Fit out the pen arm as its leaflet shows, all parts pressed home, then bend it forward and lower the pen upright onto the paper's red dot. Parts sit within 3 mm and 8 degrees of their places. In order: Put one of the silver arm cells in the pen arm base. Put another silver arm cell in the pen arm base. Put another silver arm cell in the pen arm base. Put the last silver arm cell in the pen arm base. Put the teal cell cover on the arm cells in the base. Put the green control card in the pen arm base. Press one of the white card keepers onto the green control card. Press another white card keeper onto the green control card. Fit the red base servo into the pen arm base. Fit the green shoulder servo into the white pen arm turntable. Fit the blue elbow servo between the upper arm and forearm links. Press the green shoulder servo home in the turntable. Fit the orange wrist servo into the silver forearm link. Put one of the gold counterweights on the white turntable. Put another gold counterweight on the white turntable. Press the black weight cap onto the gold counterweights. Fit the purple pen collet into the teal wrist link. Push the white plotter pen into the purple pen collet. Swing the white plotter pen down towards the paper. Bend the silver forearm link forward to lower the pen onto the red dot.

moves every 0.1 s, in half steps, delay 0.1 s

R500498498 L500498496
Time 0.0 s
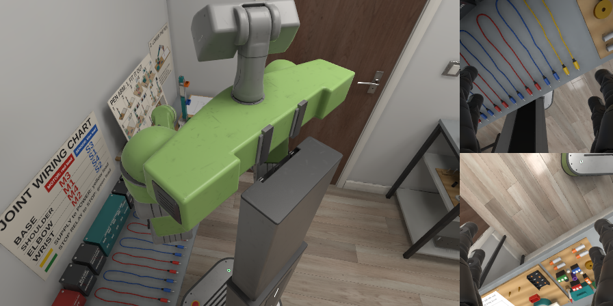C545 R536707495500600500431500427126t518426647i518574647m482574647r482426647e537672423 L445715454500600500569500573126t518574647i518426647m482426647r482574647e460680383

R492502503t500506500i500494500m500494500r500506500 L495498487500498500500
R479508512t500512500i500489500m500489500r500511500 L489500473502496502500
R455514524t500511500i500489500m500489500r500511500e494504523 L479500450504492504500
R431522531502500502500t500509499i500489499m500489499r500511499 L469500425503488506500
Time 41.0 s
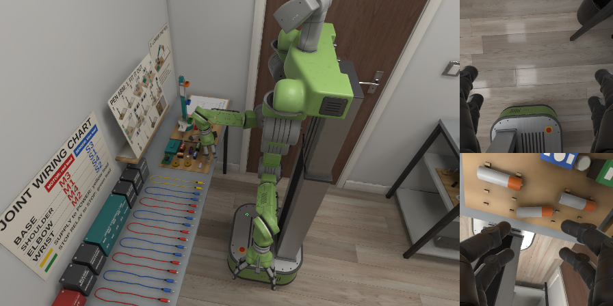C545 R484755511517599503484500599055t518464647i518536646m482536646r482464646e550699519 L533761351492594466403500524126t518574647i518426647m482426647r482574647e550714447

R500528500500498500500
R500532500
R502532500
R502524500500500500500
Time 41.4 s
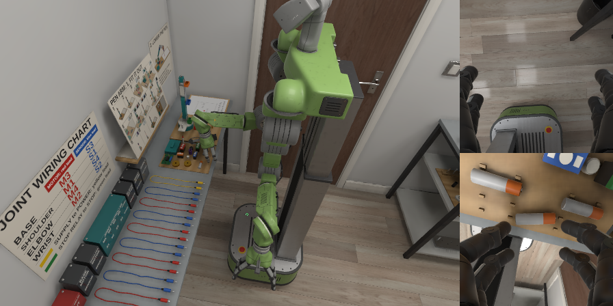C545 R484760511517598503484500599055t518464647i518536646m482536646r482464646e549701519 L533761351492594466403500524126t518574647i518426647m482426647r482574647e550714447

R502512500
R502504500
hold
Rt500503500i500497500m500497500r500503500
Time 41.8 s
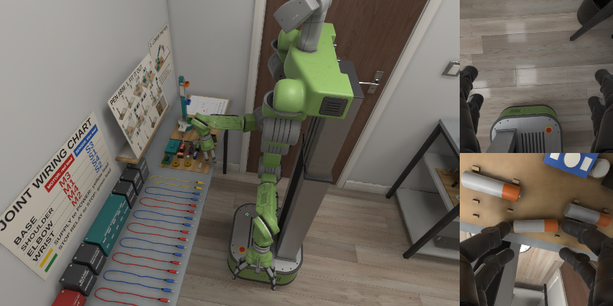C545 R484764511517598503484500599055t518464647i518536646m482536646r482464646e549702519 L533761351492594466403500524126t518574647i518426647m482426647r482574647e550714447

Rt500508500i500492500m500492500r500508500
Rt500502500i500498500m500499500r500501500
Rt500502499i500494499m500497499r500503499
Rt500502499
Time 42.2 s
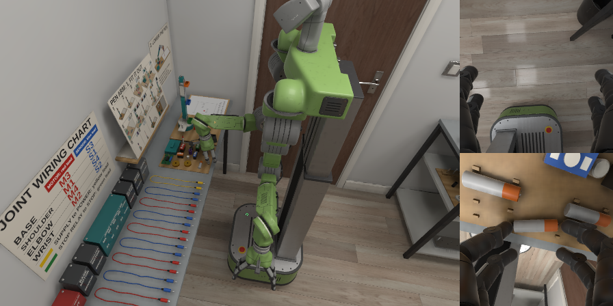C545 R484763511517598503483500599053t518466647i518536647m482531646r482469646e550702519 L533761351492594466403500524126t518574647i518426647m482426647r482574647e550714447

hold
Rm500499500r500501500
R502504500
R502506500
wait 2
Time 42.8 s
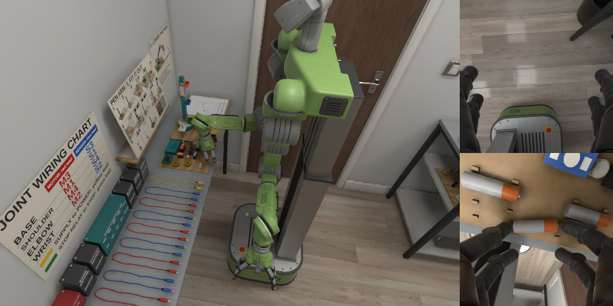C545 R484764511517599503483500599054t518466646i518536646m482530646r482470646e550702519 L533761351492594466403500524126t518574647i518426647m482426647r482574647e550714447

R502502500
R502498500
R502496500
hold
hold
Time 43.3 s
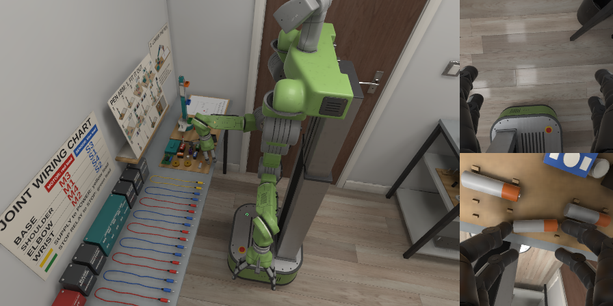C545 R484763511517598503483500599054t518466646i518536646m482530646r482470646e550702519 L533761351492594466403500524126t518574647i518426647m482426647r482574647e550714447

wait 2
R502496500
R502494500
hold
Rt500504500i500495500m500497500r500503500
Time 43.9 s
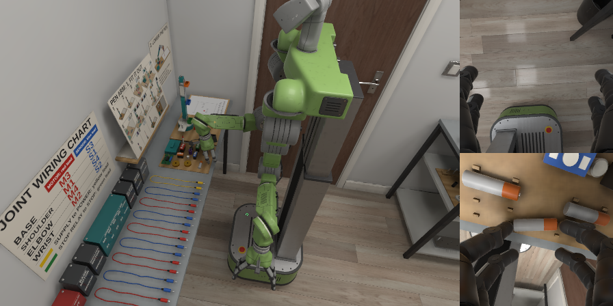C545 R484763511517598503484500599051t518467646i518534646m482530646r482470646e550702519 L533761351492594466403500524126t518574647i518426647m482426647r482574647e550714447

hold
Rt500504500m500497500r500503500
Rt500504500i500495500m500497500r500503500
hold
hold
